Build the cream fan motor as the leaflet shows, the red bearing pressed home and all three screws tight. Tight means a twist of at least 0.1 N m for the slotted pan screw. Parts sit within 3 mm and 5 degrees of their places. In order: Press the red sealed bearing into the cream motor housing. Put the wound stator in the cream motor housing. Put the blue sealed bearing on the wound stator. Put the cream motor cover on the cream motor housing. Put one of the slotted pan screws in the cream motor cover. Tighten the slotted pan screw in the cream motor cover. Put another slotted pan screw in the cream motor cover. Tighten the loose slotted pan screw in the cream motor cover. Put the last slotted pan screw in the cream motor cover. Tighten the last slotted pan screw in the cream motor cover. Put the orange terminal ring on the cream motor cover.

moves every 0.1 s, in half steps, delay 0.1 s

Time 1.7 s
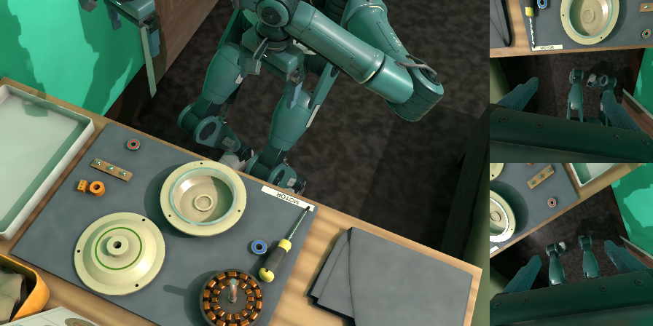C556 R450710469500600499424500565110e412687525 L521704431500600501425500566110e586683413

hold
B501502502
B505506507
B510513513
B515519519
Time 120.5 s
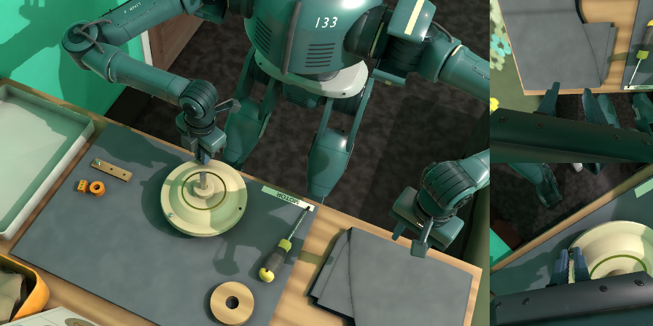C556 R488760425501600500572500431010e424710465 L589731359500600501423499564040e651685400

hold
hold
R497500501500450500504
R496500503500400500500
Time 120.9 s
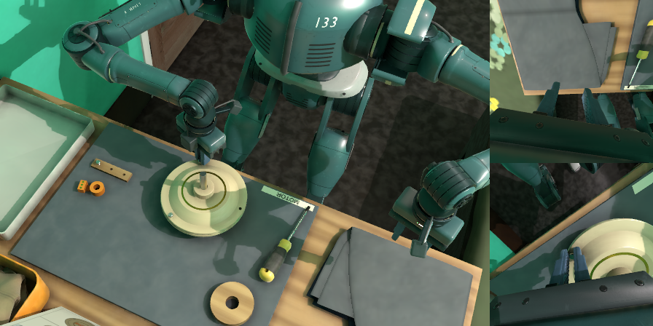C556 R488760425501600500571500429010e424710465 L589731359500600501423499564040e651685400

R495500502500384500500
R495500502500380500500e496478500
R495498502501382498500
R494498499501380498500
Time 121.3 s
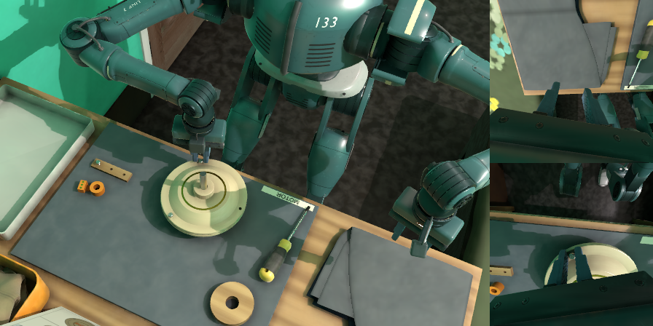C556 R487760425500600500600500502014e423707465 L589731359500600501423499564040e651685400

R493500496500380500500
R496500495500398500494
R500500500500480500500
R503500502500568500500
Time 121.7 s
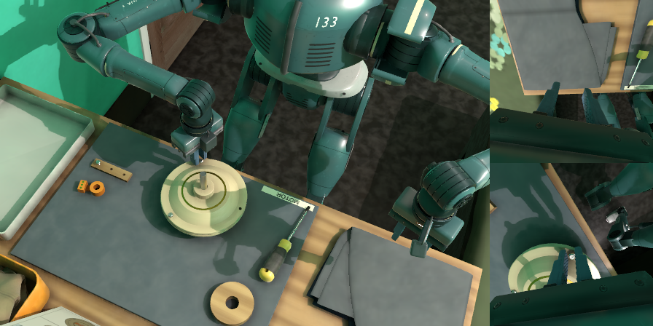C556 R485759425499600500564500577013e423704465 L589731359500600501423499564040e651685400

R505500503500612500500e503508499
R505500503500620500500
R506500501499620502497
R505500498499620502500
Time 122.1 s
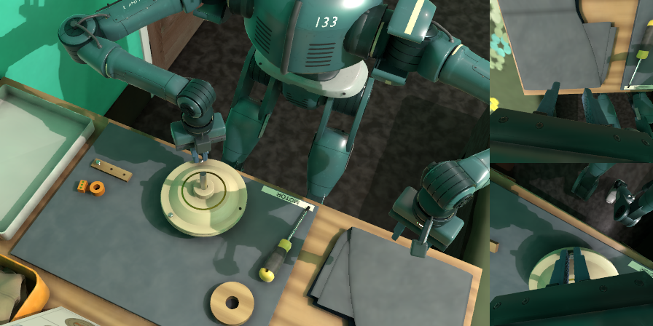C556 R486759425500600501600500509009e424707465 L589731359500600501423499564040e651685400

R505500498500620500500
R504500497500604500505
R500500500500520500500
R496500503500432500500
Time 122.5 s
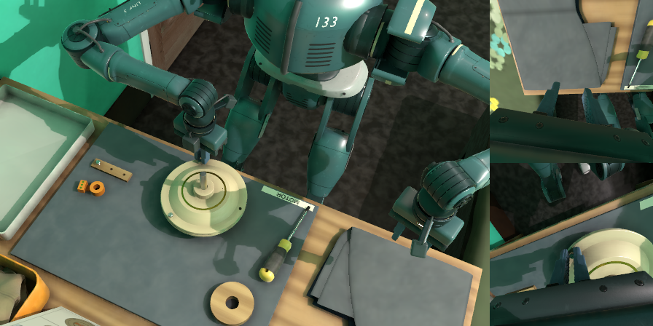C556 R487759425500600500580500440009e424710465 L589731359500600501423499564040e651685400

R495500502500390500500e496482500
R495500502500380500500
R494500499500382500500
R494500499501382498500
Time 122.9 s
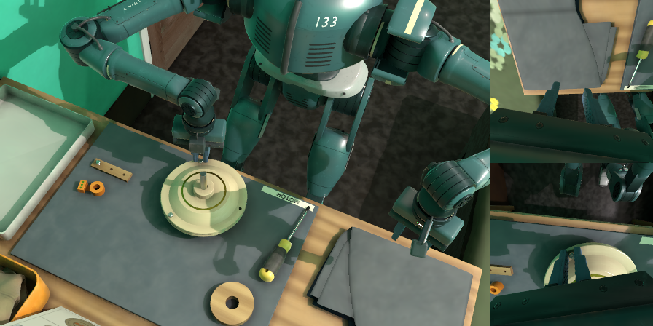C556 R486759425500600500600500503014e423707465 L589731359500600501423499564040e651685400

R495500497501380498500e496480500
R497500498500398500494
R500500500500480500500
R503500502500570500500
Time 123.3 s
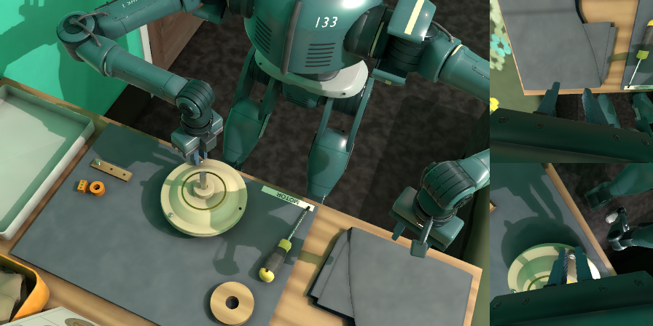C556 R485759425499600500564500577011e423704465 L589731359500600501423499564040e651685400

R505500503500610500497
R505500503499618502500
R506500501499618502500
R504500500500618500500
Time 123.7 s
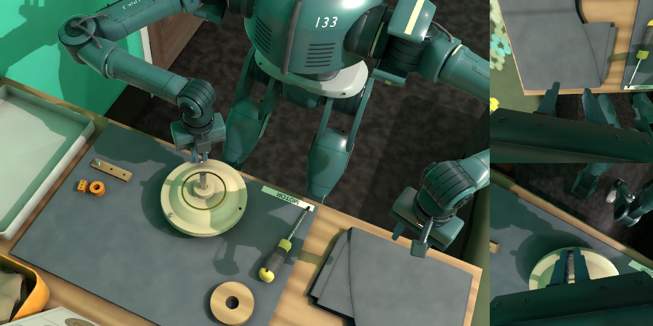C556 R486759425500600500598500520009e423706465 L589731359500600501423499564040e651685400

R505502498500620500500e504510497
R504502497502604501505
R500500500502522501500
R496500503500430500500
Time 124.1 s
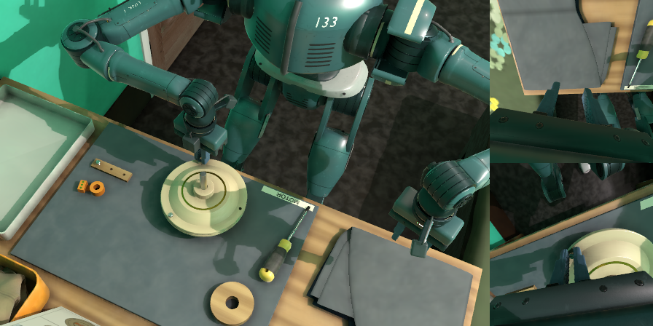C556 R487759425500600500580500440011e424709465 L589731359500600501423499564040e651685400

R496502503499388497500
R496500500501382498500
R494500499500380500500
R494500499500382500500e496480500
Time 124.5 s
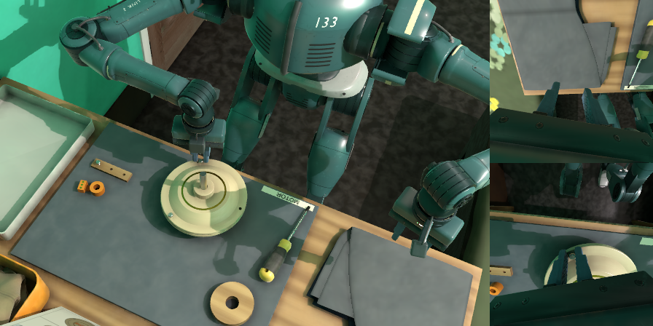C556 R486760425500600501600500503014e424707465 L589731359500600501423500564040e651685400

R495500497500382500500
R496500495501398498494
R500500500501480498500
R503500504500570500500
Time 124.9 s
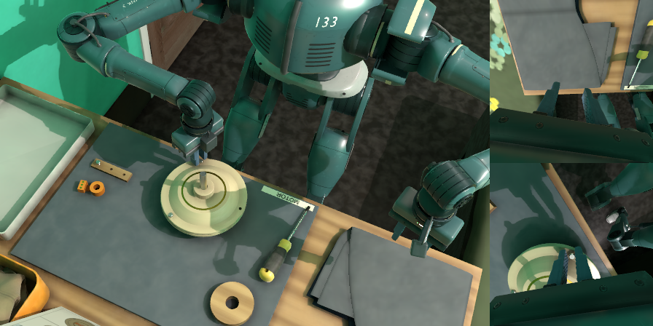C556 R485760425499600501564500577012e423704465 L589731359500600501423500564040e651685400

R505500503499612502497
R505500503499620502500
R506500501500620500500
R505500498500620500500e503510499
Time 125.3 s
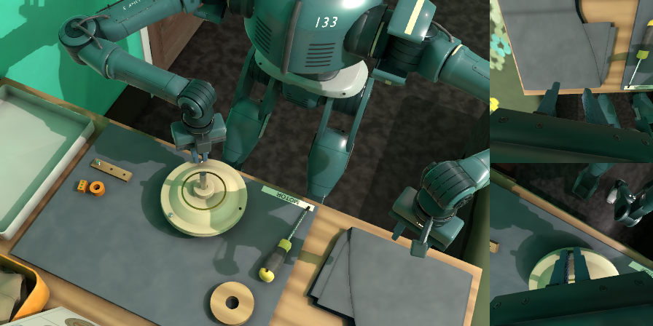C556 R486760425500600501598500520010e423707465 L589731359500600501423499564040e651685400

R505500498500618500500
R504500497500604500504
R500500500500528500500
R497500501500442500500
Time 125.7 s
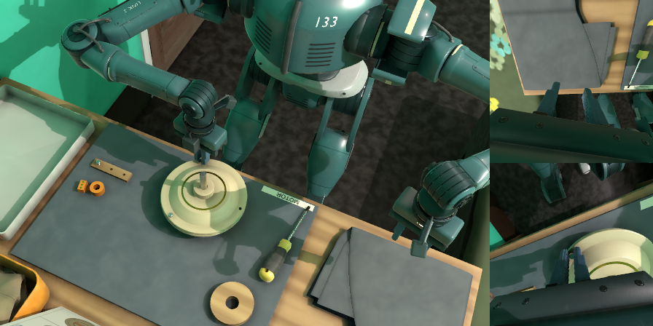C556 R487760425501600501580500439013e424710465 L589731359500600501423499564040e651685400

R497500501500402500500
R496500500500394500500
R495500502500396500500e496482500
R496500500500396500500
